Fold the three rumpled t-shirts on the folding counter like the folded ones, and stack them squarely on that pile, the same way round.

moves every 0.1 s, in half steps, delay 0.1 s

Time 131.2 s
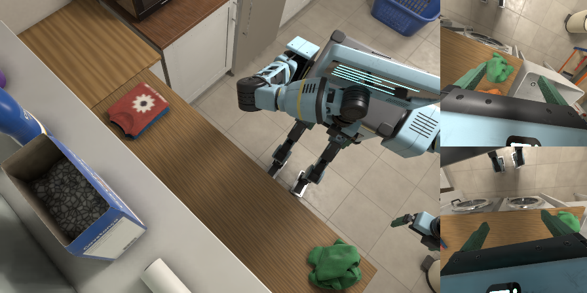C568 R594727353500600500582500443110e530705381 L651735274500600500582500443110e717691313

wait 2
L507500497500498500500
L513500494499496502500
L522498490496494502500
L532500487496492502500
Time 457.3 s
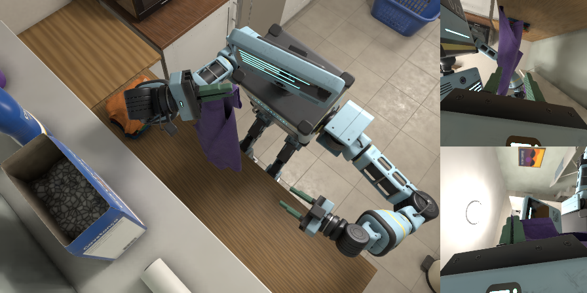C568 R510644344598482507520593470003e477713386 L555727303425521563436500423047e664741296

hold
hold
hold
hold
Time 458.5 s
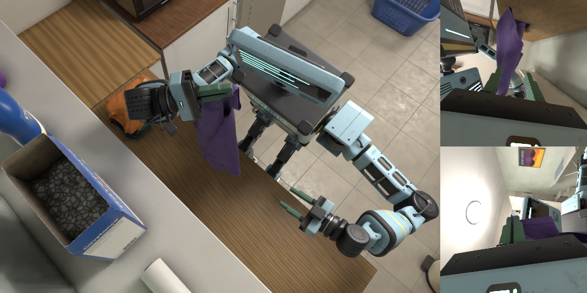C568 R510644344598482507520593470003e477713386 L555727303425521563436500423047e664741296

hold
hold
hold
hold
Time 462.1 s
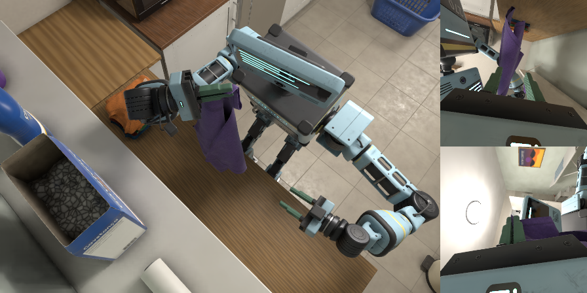C568 R510644344598482507520593470003e477713386 L555727303425521563436500423047e664741296

hold
hold
hold
hold
hold
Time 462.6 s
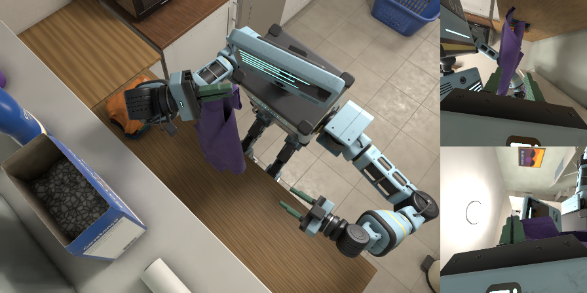C568 R510644344598482507520593470003e477713386 L555727303425521563436500423047e664741296

hold
hold
hold
hold
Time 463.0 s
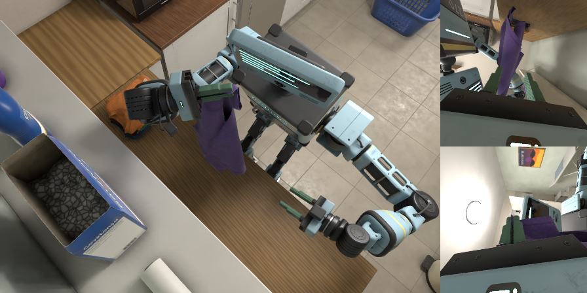C568 R510644344598482507520593470003e477713386 L555727303425521563436500423047e664741296

hold
hold
hold
hold
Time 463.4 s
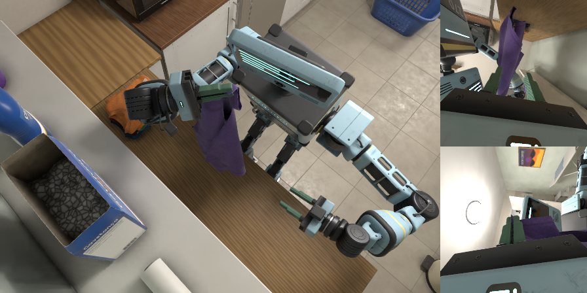C568 R510644344598482507520593470003e477713386 L555727303425521563436500423047e664741296

hold
hold
hold
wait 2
R501500506501496498500 L486502500500506500500
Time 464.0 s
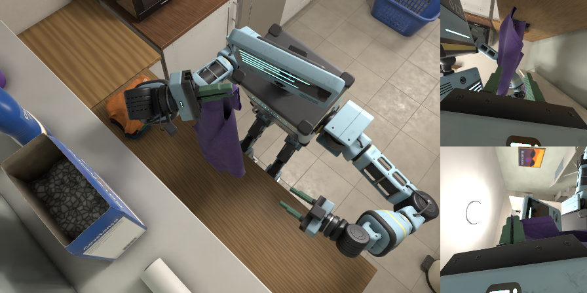C568 R510644344598482507520593470003e477713386 L555727303425521563436500423047e664741296

R503498511504490498500 L468506502502514501500
R503498514505484496500 L448510503502522501500
R504498517505482496500 L435510502502526501500
R505500519505480496500 L430510506503530502500
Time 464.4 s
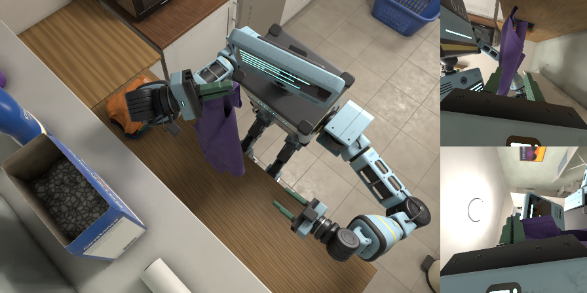C568 R511644346597480513523594474003e478713385 L549728303431520570429500430047e655744290

R505498519505478496500 L433508510503530502504e384534463
R503498518505478496500 L434510515502530501500e380544473
R506498518505480496500 L436510519503530502500e377546485
R504498517505480496500 L440510524503530502500e380542496
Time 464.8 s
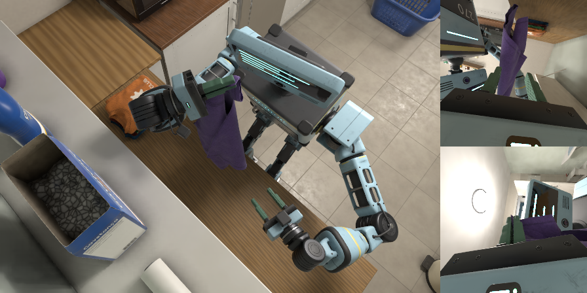C568 R512643350593476527529594481003e481714383 L534730305449518584415501448051e630751281

R504496517504482498500 L442506530503530502500e378536507
R502500513506484499500 L442510532503530502500e380530515
R502498513504486498500 L442508532503532502503
R503500511503486499500 L444508533503532499500
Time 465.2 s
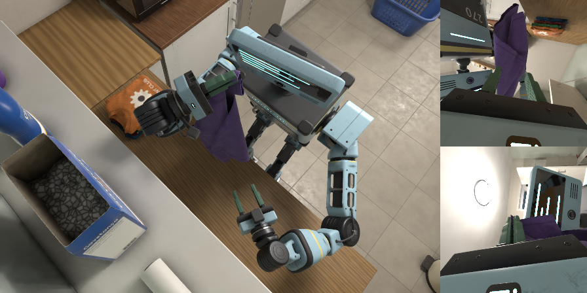C568 R513643353588474539533594489003e483714381 L521732311469515594405500468051e604759282

R503500511503486499500 L443506535503532499496
R503498511503486499500 L442506540503532502500
R501500510504488498500 L444506541503530502500
R501500510503490499500 L456504534503524499500
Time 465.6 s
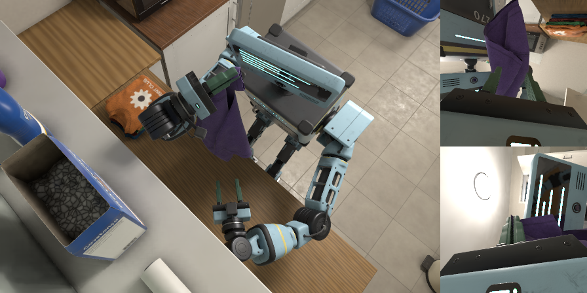C568 R513643356584472547534594494003e485715380 L509734318493512599400500493050e580757288

R501500506503492499500 L471504524501518498500
L485502512500510500500
hold
R500500500
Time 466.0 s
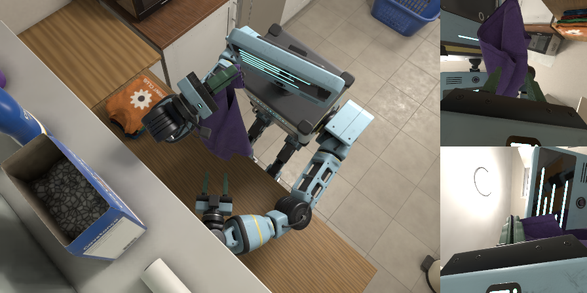C568 R513643357581471551535594498003e486715379 L502734323507511599400500507050e566753295

hold
hold
hold
hold
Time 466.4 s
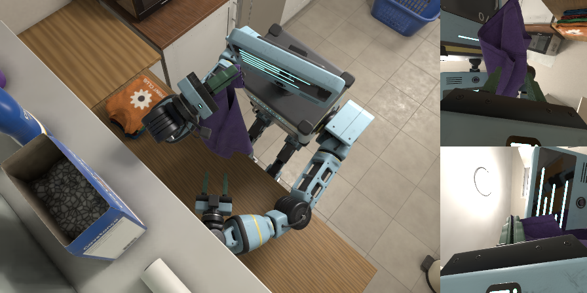C568 R513643357581471551535594498003e486716379 L502734323507511599400500507050e566753295

hold
hold
hold
hold
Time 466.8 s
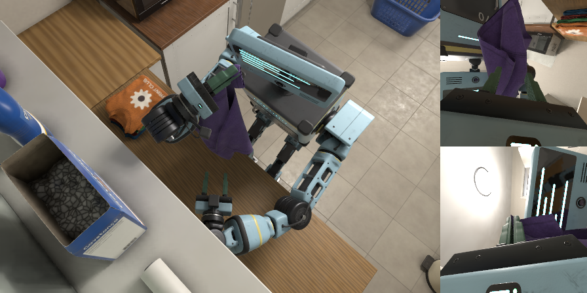C568 R513643357581471551535594498003e486716379 L502734323507511599400500507050e566753295

hold
hold
hold
hold
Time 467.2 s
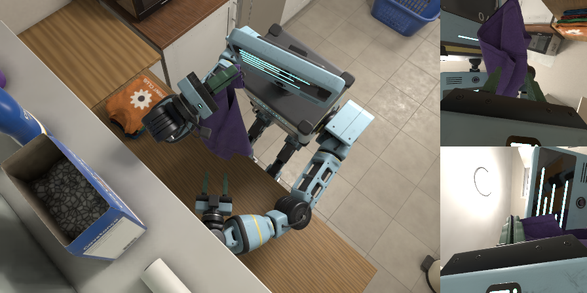C568 R513643357581471551535594498003e486716379 L502734323507511599400500507050e566753295

hold
hold
hold
hold
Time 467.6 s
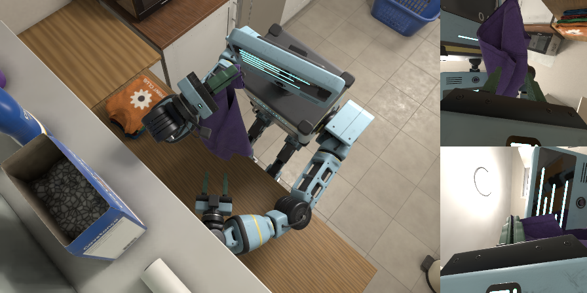C568 R513643357581471551535594498003e486716379 L502734323507511599400500507050e566753295

hold
hold
hold
hold
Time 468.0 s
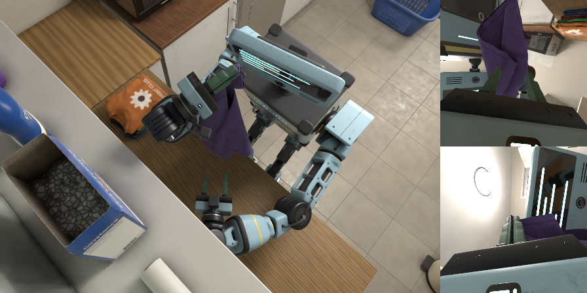C568 R513643357581471551535594498003e486716379 L502734323507511599400500507050e566753295

hold
hold
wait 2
L497500508500502500500
L497498517500504500503
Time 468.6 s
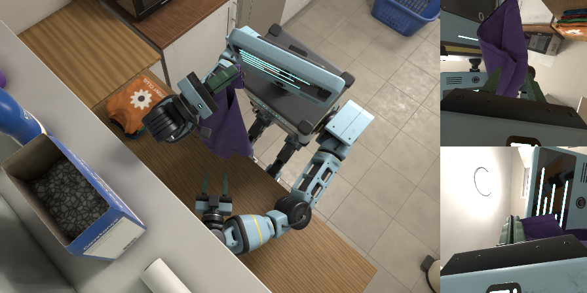C568 R513643357581471551535594498003e486716379 L502734323507511599400500507050e566753295

L496498526500508500500e490494505
L494498532500510500496
L495498535500510500500
L499496535500510500500
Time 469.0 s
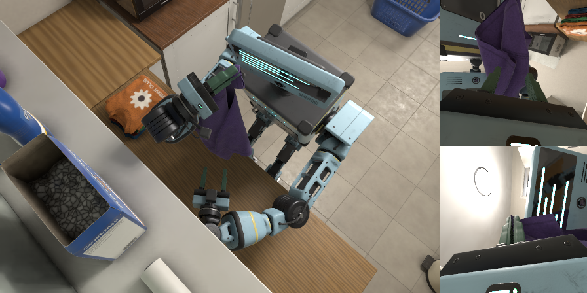C568 R513643357581471551535594498003e486716379 L501734328512511599401500512049e564752296

L502498534500510500500
L503500533502510501500
L506502532502508501500
L508502533500508500500
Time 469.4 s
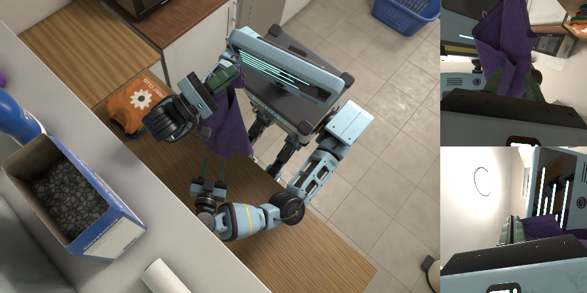C568 R513643357581471551535594498003e486715379 L501733335519510598402500519047e561753299

L510500532500510500500
L510498532500510500500
L509500527500508500500
L509500520500506500500
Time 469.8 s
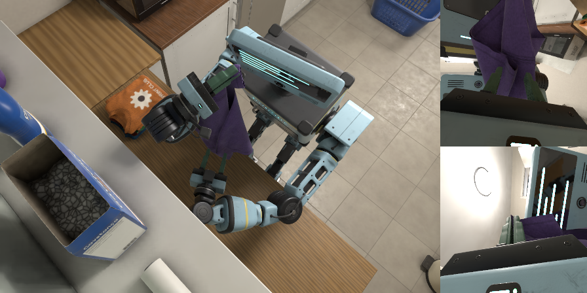C568 R513643357581471551535594498003e486716379 L503734343526510596403500526047e560756300

hold
hold
L500500500
hold
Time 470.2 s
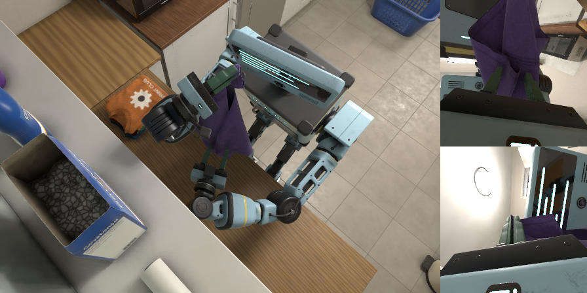C568 R513643357581471551535594498003e486716379 L504734345528510595404500529047e559757301

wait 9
L500500500500500500490
hold
L502500501500500500490
L501500503
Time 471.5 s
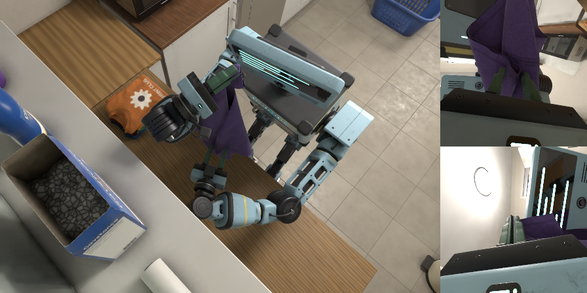C568 R513643357581471551535594498003e486716379 L504734345528510595404500529037e559757301

hold
L500502500500500500491
L502502501
hold
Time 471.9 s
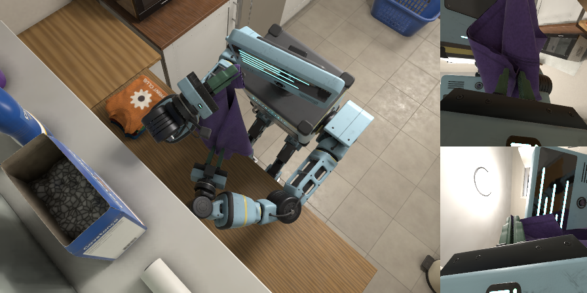C568 R513643357581471551535594498003e486716379 L504734345528510595404500529018e560757301

hold
L500500500500500500491
hold
L502500501
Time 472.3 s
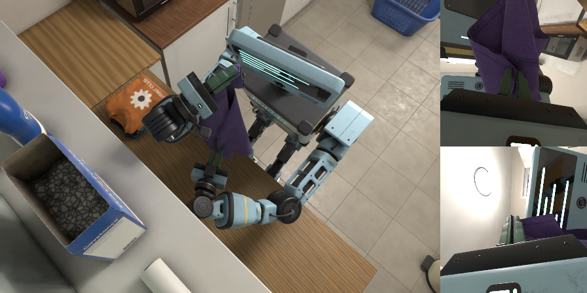C568 R513643357581471551535594498003e486716379 L504734346528510595404500529008e560757301

hold
hold
L500500500500500500495
hold
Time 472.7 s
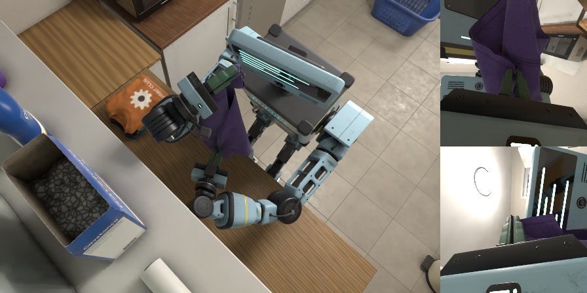C568 R513643357581471551535594498003e486716379 L504734346528510595404500529008e560757301

L500502500e504494498
hold
hold
L500502500500500500490
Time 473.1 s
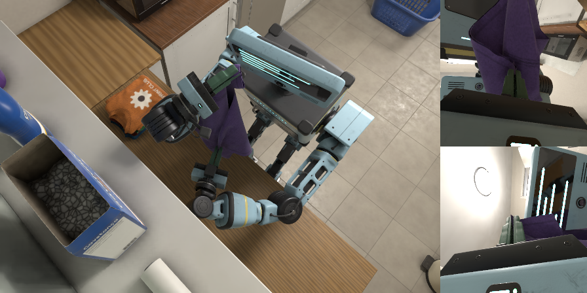C568 R513643357581471551535594498003e486715379 L504734346528510595404500529003e560756300

hold
hold
hold
hold
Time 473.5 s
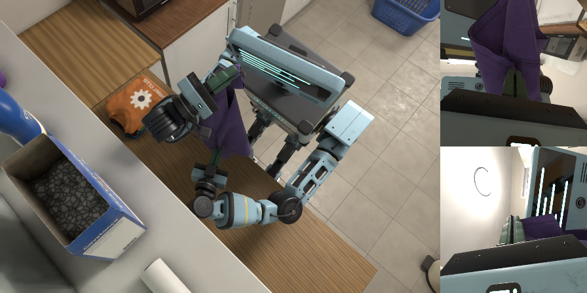C568 R513643357581471551535594498003e486716379 L504734346528510595404500529003e560757300

hold
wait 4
R494502501497506501500 L503496495498494499500
R487504502495514504500 L507492485496486500500
R478506501493522507500 L510486476491478499500
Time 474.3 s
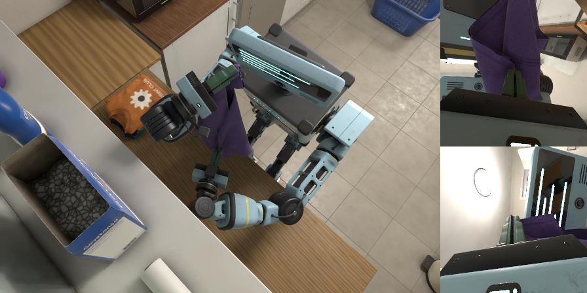C568 R512643357583472549535594495003e486716379 L505734345525511596403500526003e561757300

R474508500492526509500 L512480470488474500500
R470508503490528508500 L511474467490472501500
R469510504490530508500 L509472466490470501500
R466512505490532508500 L509472466488470500500
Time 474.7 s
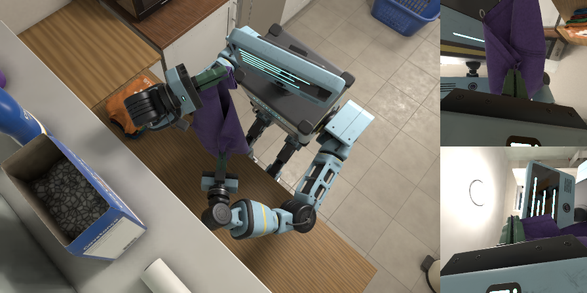C568 R506645358592480533527595483003e479715383 L507729339507518598400501507003e570755293

R466512505490530508500e456506534 L509468466488470500500e551472468
R466512505489530510500 L508466468491470499500
R465512507489530510500 L508466468491472499500
R464514508491530511500 L510462469488472500500
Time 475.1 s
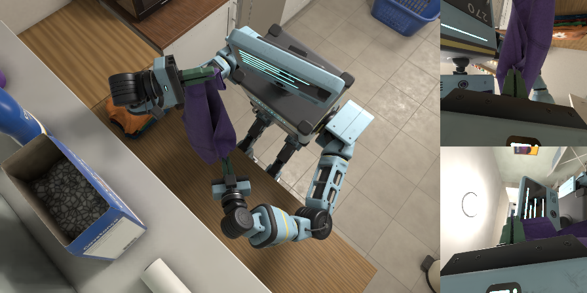C568 R499648358598488512515594471003e470717390 L509722331485526595401502484003e581750286

R461516509493528512500 L508462468487474499500
R460516511492528514500 L510458469486478496500
R459518512492528516500 L510456469485480490500e523444493
R459520512494526517500 L509454470483480489500
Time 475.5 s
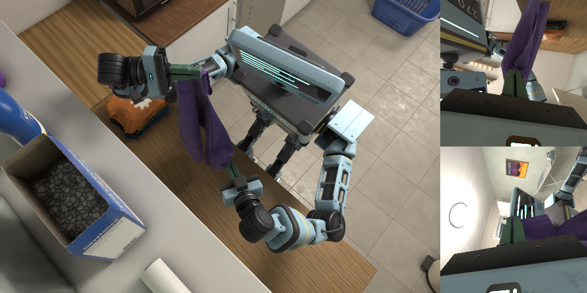C568 R491651360600497492500593463003e462718397 L512713325469536588406501466003e589742283

R458520514494526517500 L509450470482480491500
R456520515494528517500 L507448469484480492500
R454520516494528517500 L507446469485482490500
R454524516494526517500 L509442470485482490500
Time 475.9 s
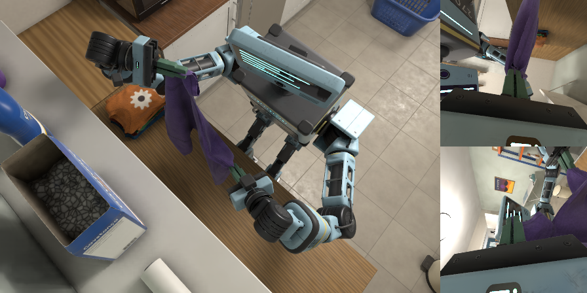C568 R481655363595509471480590460003e456718405 L513703318460549578412503453003e592729283

R453526518494526517500 L509436470484482492500e505426519
R452524520494526517500e474508550 L508434472484480492500
R451524522493526519500 L508432472483480489500
R452520524493528519500 L509426475482482491500
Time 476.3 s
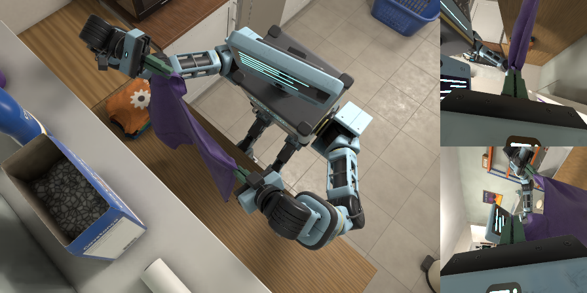C568 R471660367586519453461584462003e450720414 L515689311454560565419503441003e592715287

R449528518495526516500 L504436474485482490500
R459520517496520514500 L504442479488484493500
R469516512498516511500 L504456486489488495500
R484508507499510506500 L503476492
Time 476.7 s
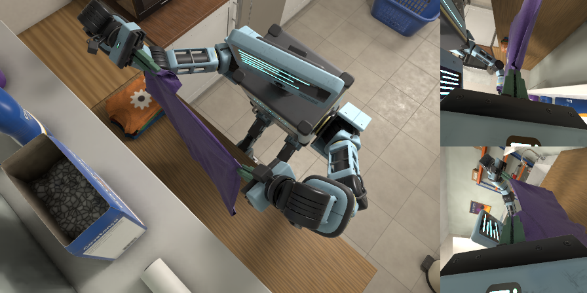C568 R461665371574526438445577467003e446722423 L517675307451569553427501431003e589698296

hold
L499502497500498500500
hold
hold
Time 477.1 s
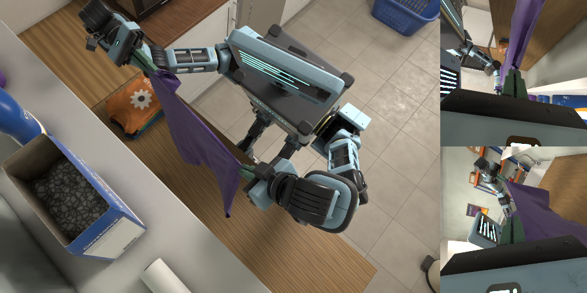C568 R460666371572526436443576468003e445723425 L517674306450571551429500430003e588695299

hold
hold
hold
R498500499
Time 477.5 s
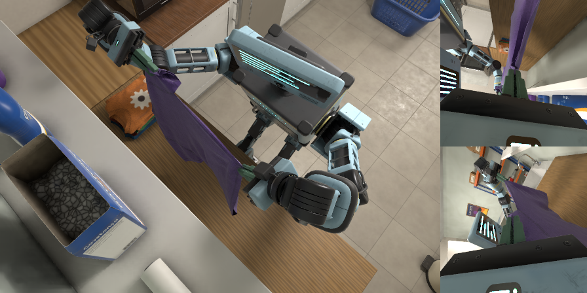C568 R460666371572526436443576468003e445723425 L517674306450571551429500430003e588695299

hold
hold
hold
hold
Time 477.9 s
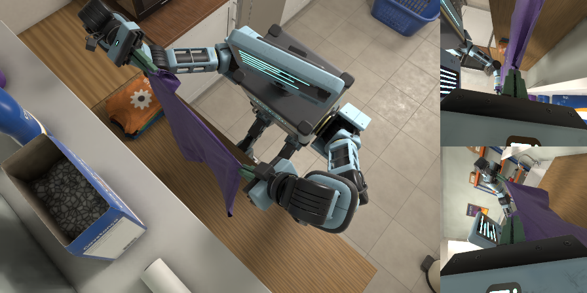C568 R460666371572526436443576468003e445722425 L517674306450571551429500430003e588695299

hold
hold
hold
hold
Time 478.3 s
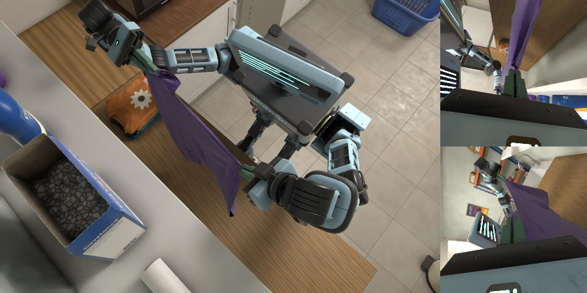C568 R460666371572526436443576468003e445722425 L517674306450571551429500430003e588695299

hold
hold
hold
hold
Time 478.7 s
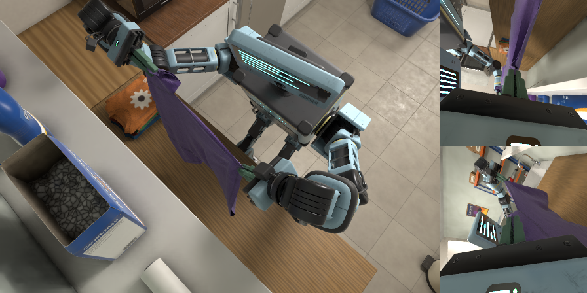C568 R460666371572526436443576468003e445722425 L517674306450571551429500430003e588695299

hold
hold
hold
hold
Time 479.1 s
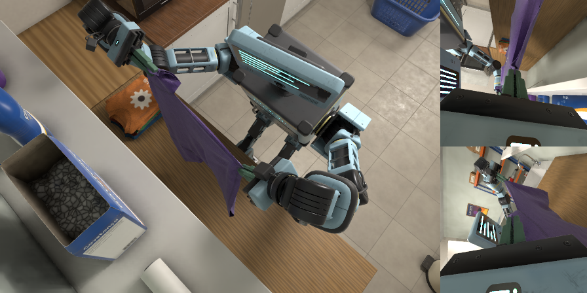C568 R460666371572526436443576468003e445722425 L517674306450571551429500430003e588695299

hold
hold
hold
hold
